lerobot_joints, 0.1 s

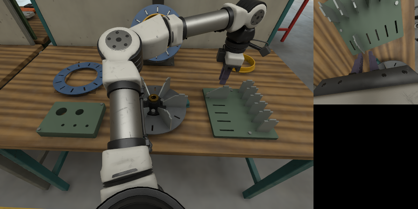R joints -1 111 87 86 69 94 31, 634 -382 136, 0 0 -100, -89 45 0, 18. Torso joints 550. Base. Camera 247 -21 501, 66 -18 -73, -26 -97 0
{"j1.pos": -1.3, "j2.pos": 110.9, "j3.pos": 87.0, "j4.pos": 85.8, "j5.pos": 69.1, "j6.pos": 94.3, "j7.pos": 30.9, "grip.pos": 16, "t1.pos": 550.2, "forward.pos": 0.0, "left.pos": 0.0, "turn_left.pos": 0.0}

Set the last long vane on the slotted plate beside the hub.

{"j1.pos": 3.8, "j2.pos": 110.1, "j3.pos": 90.1, "j4.pos": 80.1, "j5.pos": 70.4, "j6.pos": 93.2, "j7.pos": 25.4, "grip.pos": 16, "t1.pos": 550.2, "forward.pos": 0.0, "left.pos": 0.0, "turn_left.pos": 0.0}
